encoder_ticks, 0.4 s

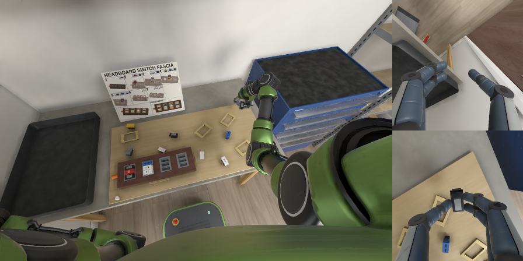R joints 28 26 81 40 -97 91, 627 -431 113, 18 -10 -98, -41 -91 2, 19, tips 0 -18 145, 12 18 147, -12 18 146. L joints 63 -6 138 -44 -101 -122, 158 568 203, 2 25 -97, -75 64 15, 40, tips 0 29 146, 12 -28 147, -12 -28 147. Torso joints 663. Base. Head -14 59. Camera 99 -17 833, 50 -12 -86, -24 -97 0
2366,2348,2972,2505,947,3079,19,0,-18,145,12,18,147,-12,18,146,2768,1978,3620,1543,898,664,40,0,29,146,12,-28,147,-12,-28,147,663,0,0,2048,1890,2719

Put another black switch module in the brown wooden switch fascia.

2284,2206,3178,2415,828,2716,4,0,-17,144,12,16,146,-12,17,145,2768,1978,3620,1543,898,665,40,0,30,146,12,-28,147,-12,-28,147,663,0,0,2048,1892,2719
